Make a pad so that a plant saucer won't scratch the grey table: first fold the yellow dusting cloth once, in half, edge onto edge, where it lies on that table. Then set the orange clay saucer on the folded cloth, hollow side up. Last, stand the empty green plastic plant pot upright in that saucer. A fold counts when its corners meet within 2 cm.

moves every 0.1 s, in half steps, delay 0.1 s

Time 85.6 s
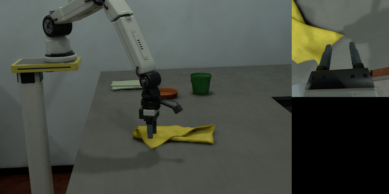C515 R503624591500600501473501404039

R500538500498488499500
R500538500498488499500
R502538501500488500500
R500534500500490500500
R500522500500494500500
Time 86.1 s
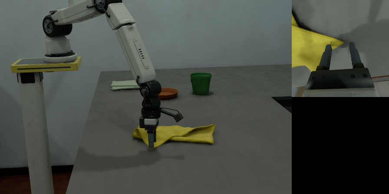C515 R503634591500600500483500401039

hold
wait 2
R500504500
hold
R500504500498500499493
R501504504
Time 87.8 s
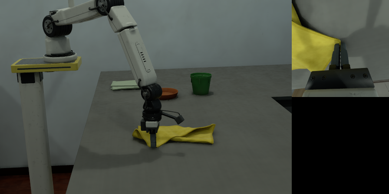C515 R504636595500600499487499401002

hold
hold
R499498502
R496482511500496500500
R493464525500492500500
R491442539502488501500
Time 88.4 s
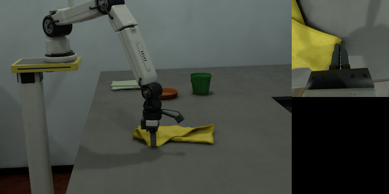C515 R504635596500600499488499401002

R489428549502484501500
R486428559502480501500
R483436568500474500500
R482448576500470500500
R483462579502468501500
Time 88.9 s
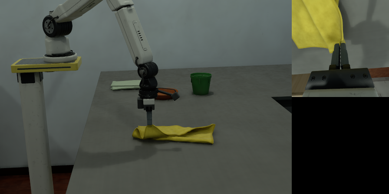C515 R500618610500600500504500400002

R481496578503470503500
R481530578504470506500
R483554574506472508500
R485562569504474508500
R487556557504478508500
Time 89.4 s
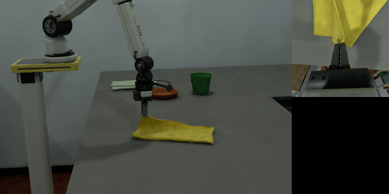C515 R496619630496600502531503405002

R489542545502484505500
R494524523501492503500
R497508508502496501500
R500500500
hold
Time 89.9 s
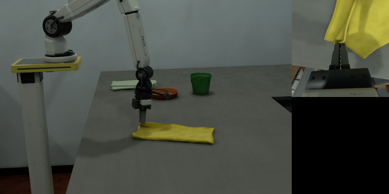C515 R493629640492600503542506409002

hold
R501510511501496504500
R498518523501492509500
R497524528502488511500
R497522527505488510500
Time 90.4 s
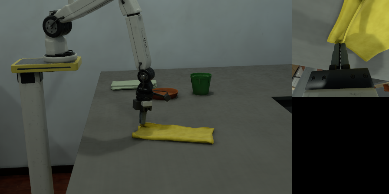C515 R493631643488599504545509411002

R499514516
R498504506501498503518
hold
hold
hold
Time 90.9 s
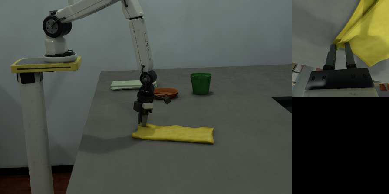C515 R492633646483598505548513413020

R499500502
R494500513
R487500525
R484504528
R488506523
R491508514
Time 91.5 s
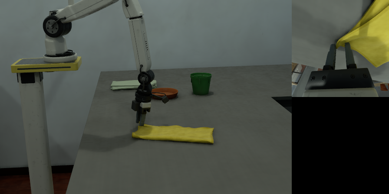C515 R490634650484599505548512413020

R495508507
hold
R499502502
R500488500
R500470500
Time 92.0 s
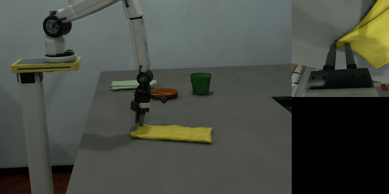C515 R489634651484599505548512413020

R500444500
R498428499
R500432500
R500448500
R500472500
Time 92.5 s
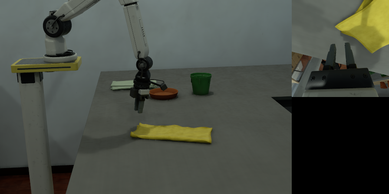C515 R489619651484599505548513413020

hold
hold
hold
R501510504495506502503
R501522509490512505508
R500532513487518508500
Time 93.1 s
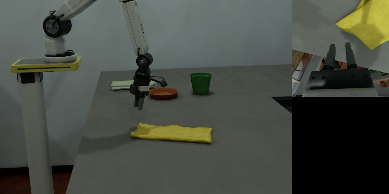C515 R489617651483598505548512413022

R500538513484524509505
R499542515482526511500
R500542513482524509500
R501540509489516507500
R500538506
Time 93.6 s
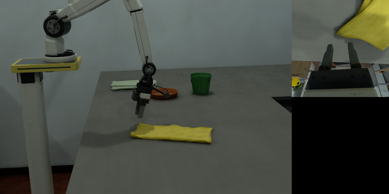C515 R489628655475597494528501404033

R501532504
R499526502
R500514500
hold
hold
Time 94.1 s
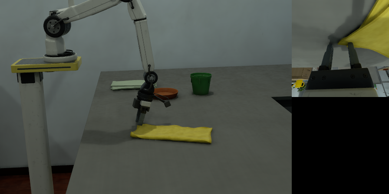C515 R489635656473596493525500403032

hold
R500502500
R500504500500500500494
R501504496
R502502494500500500493
R502502494
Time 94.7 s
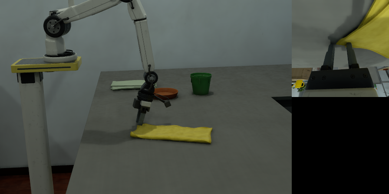C515 R490635655473596493525500403020

R500504494500500500490
R501504492500500500490
R500504494500500500497
R501504492
R501504492500500500495
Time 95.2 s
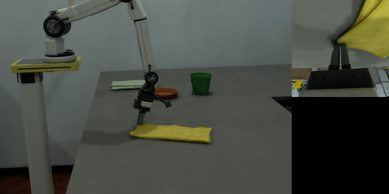C515 R490635654473596493525500403003

R501504492
R500504494
hold
hold
hold
R499492496
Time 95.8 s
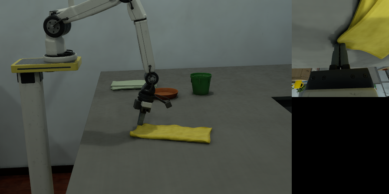C515 R490635653473596493525500403001

R497482490
R493474485
R489468477
R485470469
R486474466
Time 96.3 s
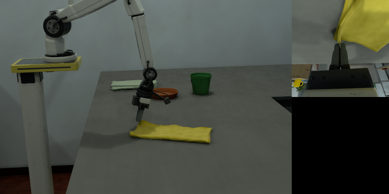C515 R489629649473596493525500403001

R487478470
R489484477
R494490487
R498498495
hold
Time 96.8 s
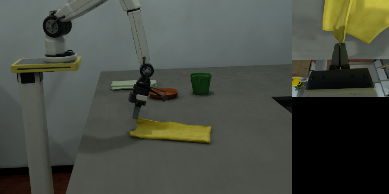C515 R486625643473596493525500403001

hold
R500500500
R499494496
R500482487
R503470478
R504460470
R504458463
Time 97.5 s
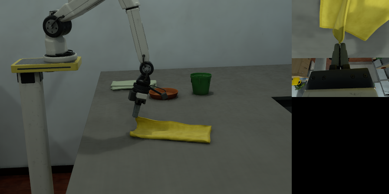C515 R486622640473596493525500403001

R506460460
R507464456
R508470452
R511474451
R513478450
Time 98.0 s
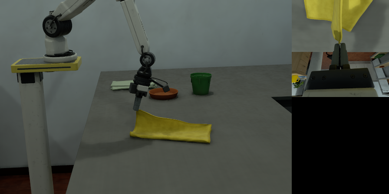C515 R488612629473596493525500403001

R513480451
R510484459
R505490472
hold
hold
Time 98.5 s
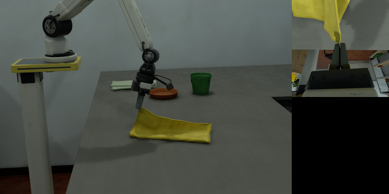C515 R490607618473596493525500403001

hold
hold
R503492497
R505482493
R506472489
R506468487
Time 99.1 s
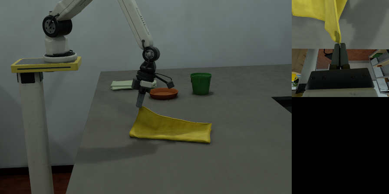C515 R491605617473596493525500403001

R510466484
R509466486
R506470489
R505476491
hold
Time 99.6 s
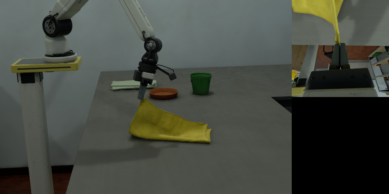C515 R493596614473596493525500403001

R501496498
hold
hold
hold
R499510515
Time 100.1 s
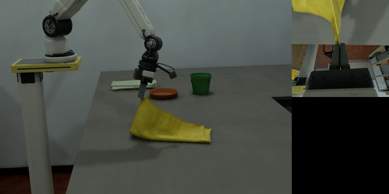C515 R493595613473596493525500403001

R498522531
R495532545
R492538552
R491540558
R491542558
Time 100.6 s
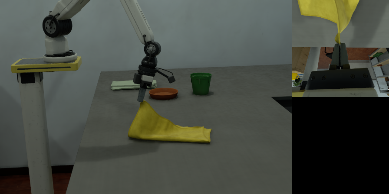C515 R492603623473596493525500403001

R491542556
R492544552
R492544548
R491544545
R491544544
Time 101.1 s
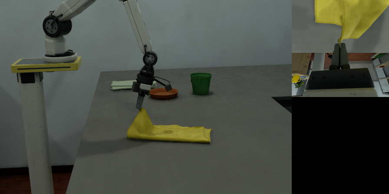C515 R490614637473596493525500403001

R492544542
R493544540
R491544537
R491540533
R493536527
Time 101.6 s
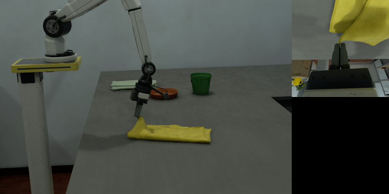C515 R487626648473596493525500403001

R495528521
R494522517
R497512509
hold
hold
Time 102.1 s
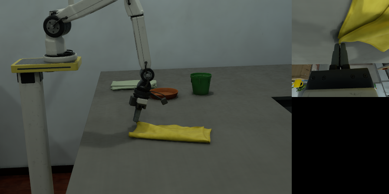C515 R486631652473596493525500403001

hold
R502512501
R504520499
R504516499
R500506500500500500521
hold
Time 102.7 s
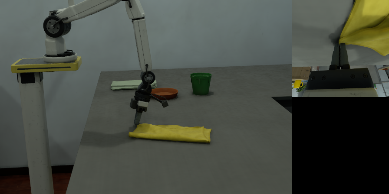C515 R487634652473596493525500403001

R500500500
hold
R500498500
R499488504
R499474510
R499456510
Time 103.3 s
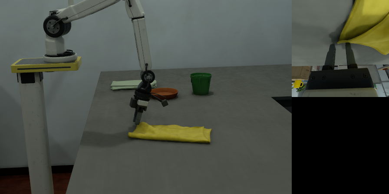C515 R486633652473596493525500403022

R497442508
R499438504
R499444502
R500466500
hold
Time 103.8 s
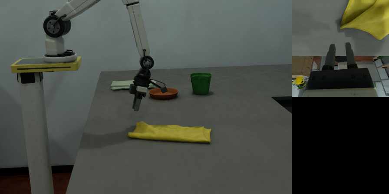C515 R486619654474596493525500403022

hold
R500500500
hold
R510502497503496499503
R529504491505488498500
R545508486506480496503
R557510482509474493500
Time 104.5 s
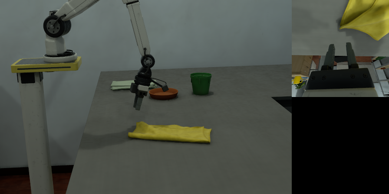C515 R489618653474596493529501404025

R569512479510470491503
R579514474509468493500
R583514474507468492503
R581512475508468490500
R578510476508466490500
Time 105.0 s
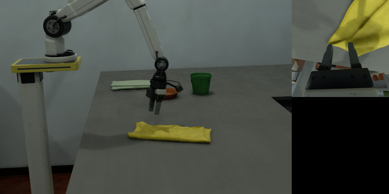C515 R507622647482598495553505416033

R579510474508466490500
R581510475507468492504
R583512474505468491500
R581512475504468489500
R574514477504468489500
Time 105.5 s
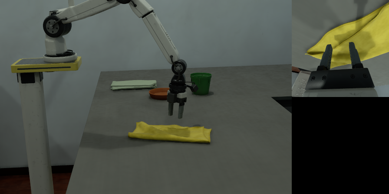C515 R528624641491600498576505436037

R564514480503470491500
R553512482503474492500
R537508490502482494500
R516504495
R504502499
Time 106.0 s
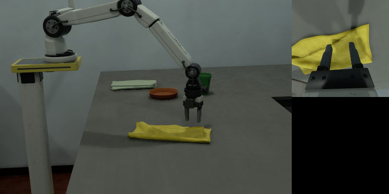C515 R544628636499600500590501456037

hold
hold
R499512502499500497500
R499526504499498496500
R498532506499498496500
R499530504499498496500
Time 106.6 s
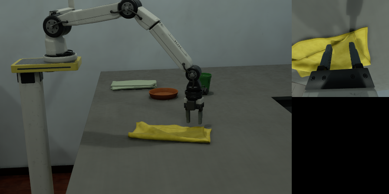C515 R544630636501600500590499457037

R499518502
R499508502498500499500
R500500500
hold
hold
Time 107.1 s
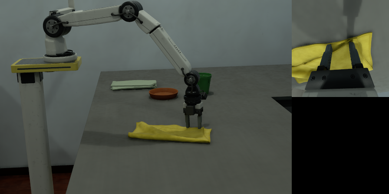C515 R544635637503600499591497458037

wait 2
R500504500
R500510500
R500512500
R500512500
R500500500
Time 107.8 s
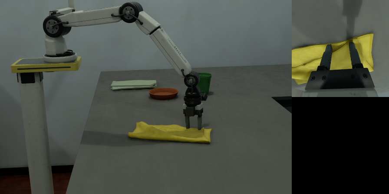C515 R544636637503600499591497458037

hold
hold
hold
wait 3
R500502500
R500502500500500500504
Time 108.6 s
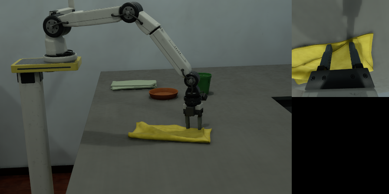C515 R544636637503600499591497458037

R502502501
R503502499500500500503
R503502499
R503502497500500500504
R505504498
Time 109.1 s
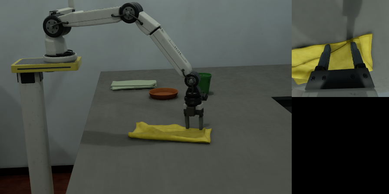C515 R545636636503600499591497458047

R505504498501500498504
R504504499
R503504499500500500503
R504504499
R504504499500500500504
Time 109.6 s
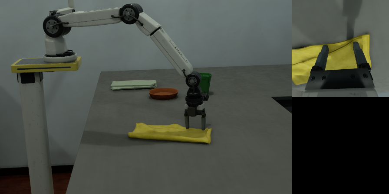C515 R546636636503600499591497458055

R505504498
hold
R503504499
hold
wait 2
R500484500
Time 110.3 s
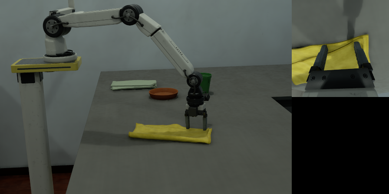C515 R546636636503600499591497458058

R501466504498500499494
R498452525502504501500
R492452552505508504497
R488466583507512505500
R485482605509514505495
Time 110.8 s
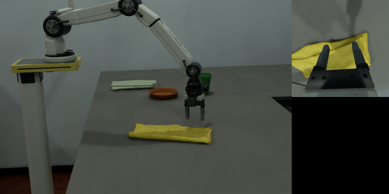C515 R545626643501600501589499455050

R482492612510516508500
R482496612510516508495
R484498613510516508500
R484500613509518510495
R482500614509518510500
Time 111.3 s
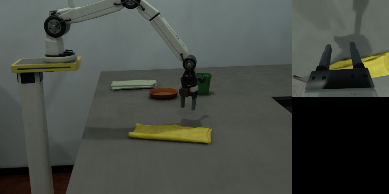C515 R541625669497600508582508444040

R482500614507516509497
R482498612507516509500
R482500612509516510497
R482500612509516510500
R484500613507516509500
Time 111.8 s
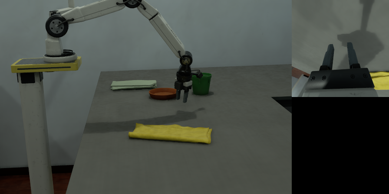C515 R536625702489598517570520432029

R484500613507516509500
R482500612509516511500
R482502612509516511500
R484502609507516511500
R486500595506514508500
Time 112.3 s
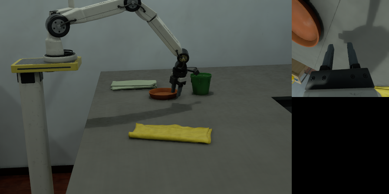C515 R532625732483595526557530424029

R488500572506510508500
R494500540
R497502514
hold
R500500500
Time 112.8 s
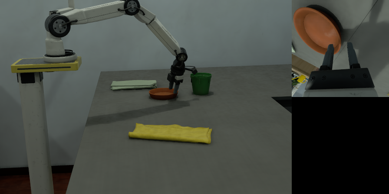C515 R529625745481594529551535421029

hold
R499508504
R497524509
R493538514502502501500
R490542516
R494532513
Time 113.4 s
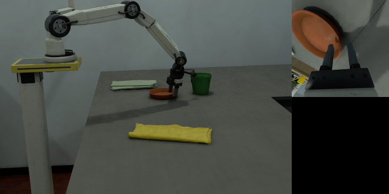C515 R528630747481593530550536421029

R496516505
hold
R500500500
hold
R500500500500500500471
hold
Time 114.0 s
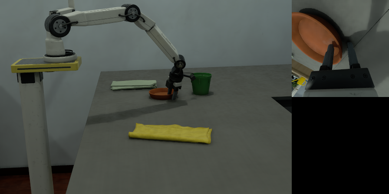C515 R528634748481593530550536421029

hold
hold
hold
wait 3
R501482498
R501462492500498500500
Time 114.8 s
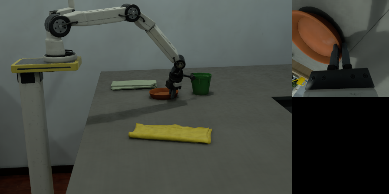C515 R528634748481593530551536422007

R505452468500490500500
R504454438499480497500
R508466410497472497500
R507480394497466497500
R508490386497464497500
